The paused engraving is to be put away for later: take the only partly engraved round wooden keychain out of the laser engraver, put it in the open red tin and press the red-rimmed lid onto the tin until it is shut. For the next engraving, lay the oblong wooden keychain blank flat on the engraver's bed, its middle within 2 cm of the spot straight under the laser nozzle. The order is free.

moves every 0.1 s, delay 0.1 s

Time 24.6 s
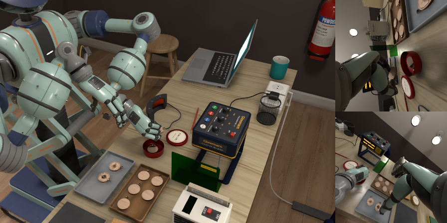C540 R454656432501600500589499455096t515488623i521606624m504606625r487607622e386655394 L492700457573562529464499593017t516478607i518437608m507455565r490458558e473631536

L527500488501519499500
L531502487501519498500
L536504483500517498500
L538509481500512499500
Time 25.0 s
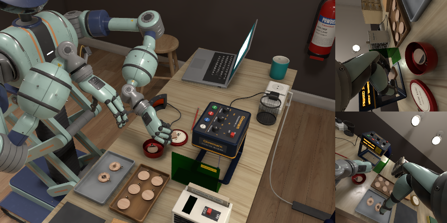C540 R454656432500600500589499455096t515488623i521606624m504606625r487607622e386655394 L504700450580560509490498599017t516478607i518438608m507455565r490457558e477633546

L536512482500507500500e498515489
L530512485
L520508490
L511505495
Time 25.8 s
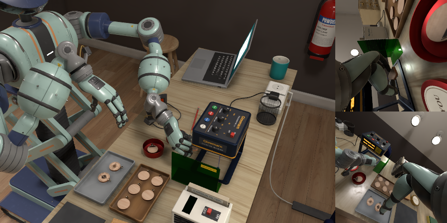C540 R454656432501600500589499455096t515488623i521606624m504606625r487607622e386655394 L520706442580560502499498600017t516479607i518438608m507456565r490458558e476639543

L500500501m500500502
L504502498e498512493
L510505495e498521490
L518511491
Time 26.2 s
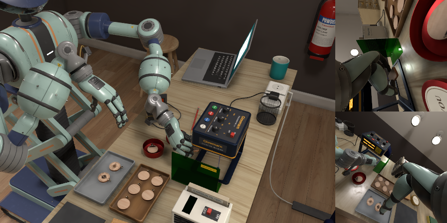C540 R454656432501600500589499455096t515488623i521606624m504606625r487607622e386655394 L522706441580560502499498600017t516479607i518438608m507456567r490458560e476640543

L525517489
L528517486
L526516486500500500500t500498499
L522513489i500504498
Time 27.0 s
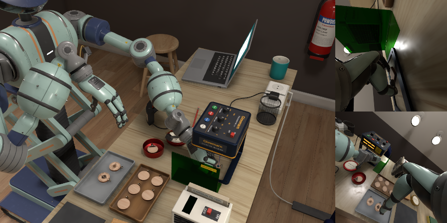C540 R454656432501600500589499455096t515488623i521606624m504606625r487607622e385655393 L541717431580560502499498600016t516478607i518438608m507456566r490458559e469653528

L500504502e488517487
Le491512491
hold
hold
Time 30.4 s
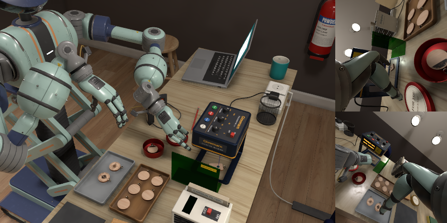C540 R454656432501600500589499455096t515488623i521606624m504606625r487607622e385655393 L512703453557581513464510593068t516510624i515397624m507456574r490459566e479654554

L499498511493486511500i500498499e499507500
L498497512493486512500e500505502
L498496513493485512500
L498496513493485512500
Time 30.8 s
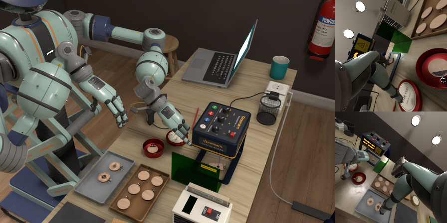C540 R454656432501600500589499455096t515488623i521606624m504606625r487607622e385655393 L511703458539591514443511582070t515512623i516398625m507456574r490459566e479655557

L498496513493485512500
L498497513493485512500
L497497513493486512500
L498498513493486512500
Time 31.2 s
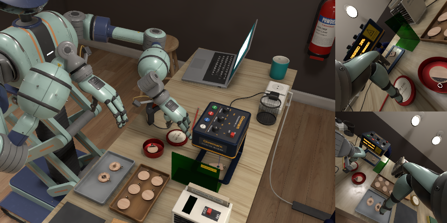C540 R454656432501600500589499455096t515488623i521606624m504606625r487607622e386655394 L510703463519598511425507566069t515512623i516399625m507456574r490459566e480657560

L498500512493486511500t500501500
L497505510494487510500
L497511509495490508500
L498512505497494505500
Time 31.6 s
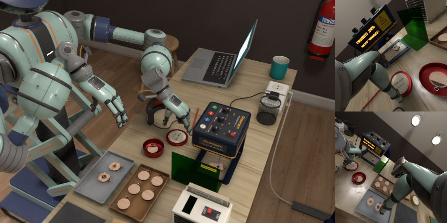C540 R454656432501600500589499455096t515488623i521606624m504606625r487607622e386655394 L509703468502600503413500549070t515512623i516399625m507456574r490459566e479660564

L498511502
L499505500
L498502501
hold
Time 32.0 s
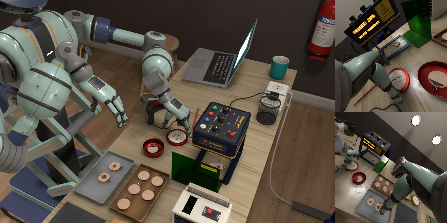C540 R454656432500600500589499455096t515488623i521606624m504606625r487607622e386655394 L508708469497600500411497545070t515512623i516399625m507456574r490459566e479663565

hold
L500504501
L500509500e498504494
L499513500e498505494
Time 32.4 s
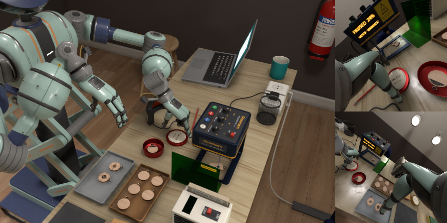C540 R454656432501600500589499455096t515488623i521606624m504606625r487607622e386655394 L508709469497600500411498545070t515512623i516399625m507456574r490459566e479663565

L499512500
L499511500
L499507500
hold
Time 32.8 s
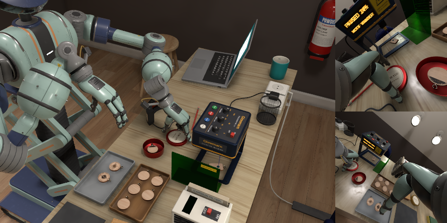C540 R454656432500600500589499455096t515488623i521606624m504606625r487607622e386655394 L509714469497600500411497545070t515512623i516399625m507456574r490459566e478665565

hold
hold
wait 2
Lt500497501i500502500
Lt500495501i500504500
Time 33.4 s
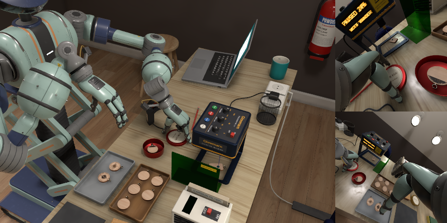C540 R454656432501600500589499455096t515488623i521606624m504606625r487607622e386655394 L509715469497600500411497545070t515512623i516399625m507456574r490459566e478666565

hold
Lt500496501
Lt500494500
Lt500495501i500495499
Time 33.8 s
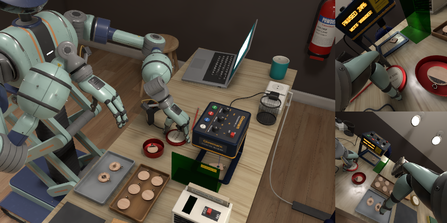C540 R454656432501600500589499455096t515488623i521606624m504606625r487607622e386655394 L509715469497600500411498545062t515508624i516406627m507456574r490459566e478666565

Lt500491502i500501500m500500498r500500499
Lt500487502i500510501m500500497r500500497
Li500514502m500500497
Lt500488501i500514502m500500497r500500497
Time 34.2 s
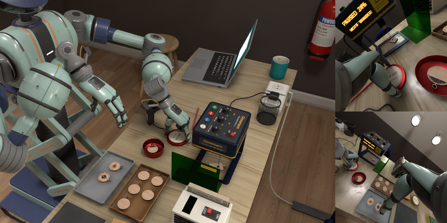C540 R454656432501600500589499455096t515488623i521606624m504606625r487607622e386655394 L509715469497600500411497545057t516502625i516405627m507456572r490459564e478666565

Lm500500497r500500497
Lm500500497
L498498500m500500497r500500497
L498494500m500500497
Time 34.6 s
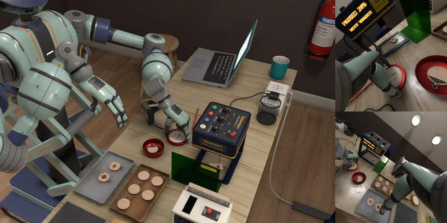C540 R454656432501600500589499455096t515488623i521606624m504606625r487607622e386655394 L509715469497600500411498545057t515503625i515406627m507456568r490459560e478666565

L495487498m500500497r500499497
L491478495
L482476489m500500497r500499498
L473479483499500498500
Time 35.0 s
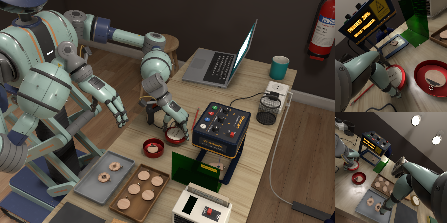C540 R454656432500600500589499455096t515488623i521606624m504606625r487607622e386655394 L506709467497600500411498545057t515503625i515406627m507456565r490458557e479664564

L467487479498500496500m500499498r500499499
L465494477497500495500e495502473
L467498478497500495500e494503473
L471499482498500495500e494503476
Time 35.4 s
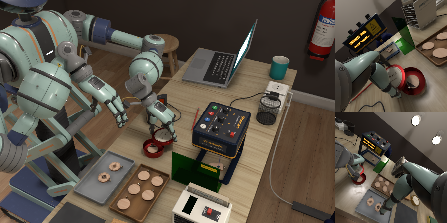C540 R454656432500600500589499455096t515488623i521606624m504606625r487607622e386655394 L494704458503600497411504545057t515503625i515406627m507455563r490457556e478663556

L477500487499500496500
L485499491499500497500
L491500495499500499500
hold
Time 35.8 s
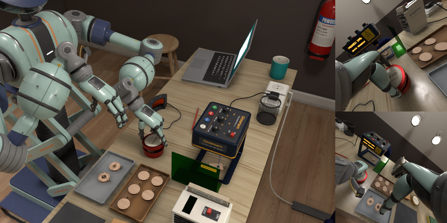C540 R454656432500600500589499455096t515488623i521606624m504606625r487607622e386655394 L486704452508600495411509544057t515503625i515406627m507455562r490457556e476663548

hold
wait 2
L499501501
L498504502
L497507502
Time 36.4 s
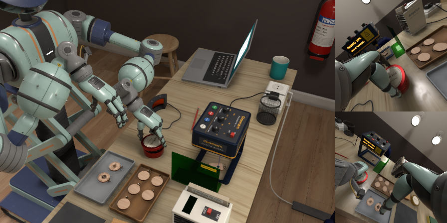C540 R454656432501600500589499455096t515488623i521606624m504606625r487607622e386655394 L486705452508600495411509545057t515503625i515406627m507455562r490457556e476664548

L498508502
L500506501
L502502500
L502501499500500501500
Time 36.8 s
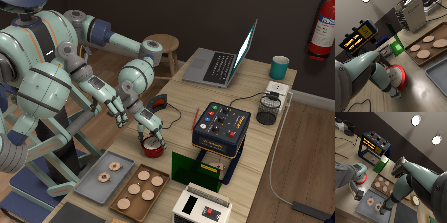C540 R454656432501600500589499455096t515488623i521606624m504606625r487607622e386655394 L486708453508600495411509545057t515503625i515406627m507455562r490457556e475666549

L502501499501500502500t499488501
L501502499503500504500
L501503499504500506500
L500503499503500506500
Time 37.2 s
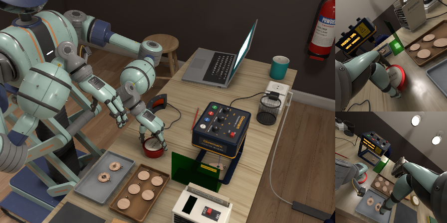C540 R454656432501600500589499455096t515488623i521606624m504606625r487607622e386655394 L487709452503600497411504545057t514503625i515406627m507455562r490457556e475666548

L500503500502500505500
hold
hold
hold
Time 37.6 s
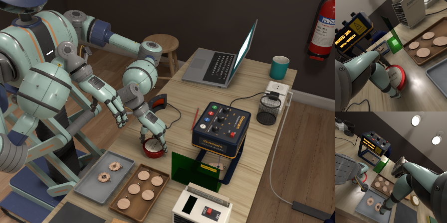C540 R454656432501600500589499455096t515488623i521606624m504606625r487607622e386655394 L487710452497600500411498545057t514503625i515406627m507455562r490457556e475666547

L499499501t500494501i500506501
L499498501t500501500i500501500
Li500499500
L499498500
L499496500t500500501i500499500
L499494501t500501500
L498492501t500502500i500498500
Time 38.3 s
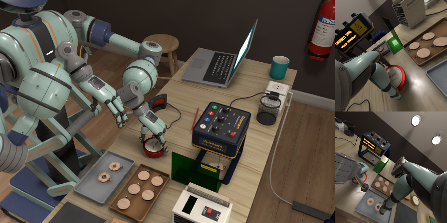C540 R454656432500600500589499455096t515488623i521606624m504606625r487607622e386655394 L487710452497600500411498545061t514506625i515404627m507455562r490457556e475665547

L498492501t500502500m500500501r500500501
L498493501t501502499i500496499m500501506r500502505
L498495501t501503499i500495498r500501505
L499497501i500495498m500500506r500501505
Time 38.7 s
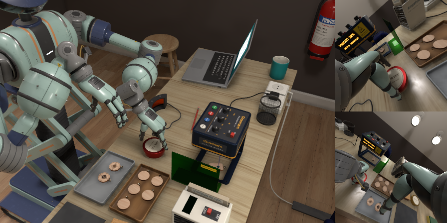C540 R454656432501600500589499455096t515488623i521606624m504606625r487607622e386655394 L487707452498600500411498545063t514507624i515402626m507456566r490459559e475664547

Li500496499m500500506r500501505
Lm500500505
Lr500501503
Lt500495501i499500500m499500502
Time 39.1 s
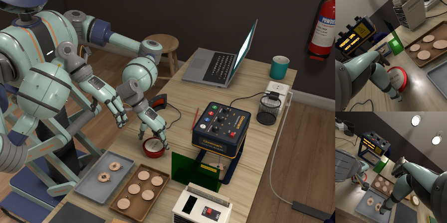C540 R454656432501600500589499455096t515488623i521606624m504606625r487607622e386655394 L487706452498600500411498545067t515510624i515398625m507456573r490460565e475664547

L499499502t500492501i500505501r500500501
Lt500489501i500509501m500500501
L500498502t500490499i500510500
L500498502t500490494i500509495
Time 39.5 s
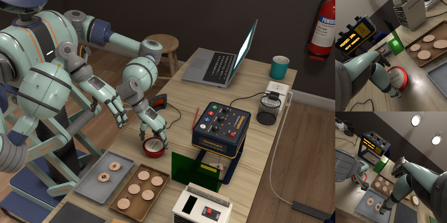C540 R454656432500600500589499455096t515488623i521606624m504606625r487607622e386655394 L487706452498600500411498545054t515500625i515406626m506456574r490460566e475664547

L500500502t500492491i500509490
L499502502t500496493i500503494
L499504501t500498495i500502494
L499504501t500496498i500503500m500500499e499500497
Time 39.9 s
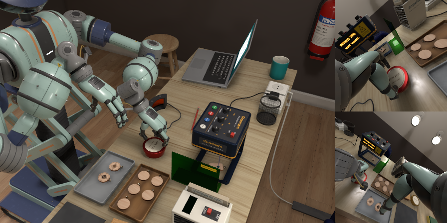C540 R454656432501600500589499455096t515488623i521606624m504606625r487607622e386655394 L487707453497600500411498545040t515491617i515415618m506456574r490460566e476664548

L499506501t500500499i500501498m499500500
L500508501t499501499
L499512501t500502499
L499512501
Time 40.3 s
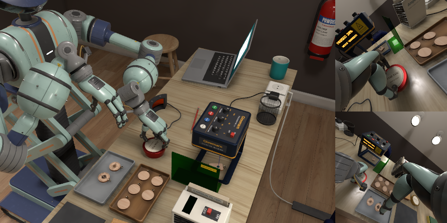C540 R454656432501600500589499455096t515488623i521606624m504606625r487607622e385655393 L487710453498600500411498545038t515490615i515417616m506456574r490460566e475665548

L499515501m501500500
L499516501501500501500
Lt501501502
hold
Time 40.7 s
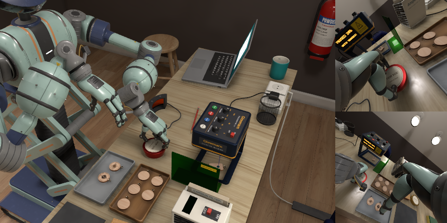C540 R453656433501600500589499455096t515488623i521606624m504606625r487607622e385655393 L487710453498600499411498545039t514490613i515416615m506456574r490460566e475666548

hold
hold
L499511502t502501503
L498505501i501499502
L499498502t502501503
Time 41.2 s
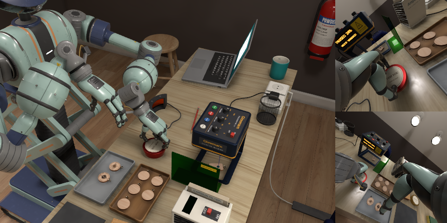C540 R453656433501600500589499455096t515488623i521606624m504606625r487607622e385655393 L487710453497600500411498545039t514490614i515416615m506456574r490460566e475666548

L499488502t502501502
L498474505
L497462509t500500499e505482503
L497461519t499500498i500501499e507481512
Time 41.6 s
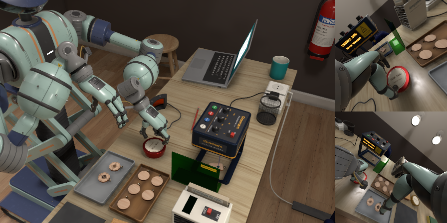C540 R454656432500600500589500455096t515488623i521606624m504606625r487607622e385655393 L487703454497600500411497545040t516491616i515415617m506456574r490460566e476663548

L499463529
L501468532t499500499
L501473529
L500481520
